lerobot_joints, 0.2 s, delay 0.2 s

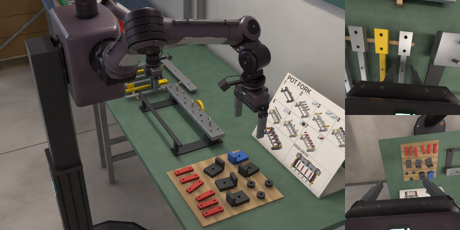R joints 1 131 -8 106 -71 37 109, 383 -475 365, 0 0 -100, 0 100 0, 110. L joints 88 67 -125 95 -54 -3 -62, 413 394 31, -1 0 -100, 2 -100 0, 34. Torso joints 857. Base. Camera -221 -1352 1084, 32 77 -55, 92 -40 -3
{"right_j1.pos": 1.1, "right_j2.pos": 131.0, "right_j3.pos": -7.7, "right_j4.pos": 106.1, "right_j5.pos": -70.7, "right_j6.pos": 37.4, "right_j7.pos": 109.4, "right_grip.pos": 100, "left_j1.pos": 88.2, "left_j2.pos": 66.5, "left_j3.pos": -124.9, "left_j4.pos": 94.6, "left_j5.pos": -53.7, "left_j6.pos": -3.3, "left_j7.pos": -61.8, "left_grip.pos": 31, "t1.pos": 857.1, "forward.pos": 0.0, "left.pos": 0.0, "turn_left.pos": 0.0}

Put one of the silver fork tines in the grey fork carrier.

{"right_j1.pos": 1.2, "right_j2.pos": 130.8, "right_j3.pos": -7.8, "right_j4.pos": 106.2, "right_j5.pos": -70.7, "right_j6.pos": 37.2, "right_j7.pos": 109.5, "right_grip.pos": 100, "left_j1.pos": 83.7, "left_j2.pos": 65.7, "left_j3.pos": -122.2, "left_j4.pos": 92.6, "left_j5.pos": -52.2, "left_j6.pos": -4.1, "left_j7.pos": -62.8, "left_grip.pos": 31, "t1.pos": 858.3, "forward.pos": 0.0, "left.pos": 0.1, "turn_left.pos": 0.0}
